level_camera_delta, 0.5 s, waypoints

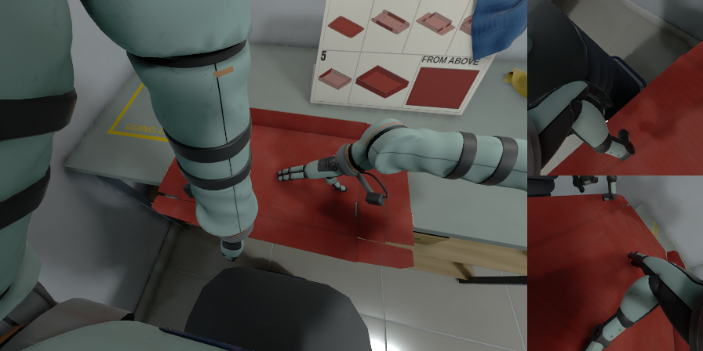R 98 462 210, 1 100 1, -97 0 24, 81, tips 13 -32 88, 22 122 80, 4 126 89. L -77 454 98, 8 87 48, 16 -49 86, 27, tips 13 -12 91, 13 -67 91, 3 -36 52. Base. Head 12 48. Camera 1237, -5 89 46, 100 5 0

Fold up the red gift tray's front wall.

R501511500499500499499t500501501i500501500m499488510 L506504511501502500500t500500500i500499500m500500500 E499500
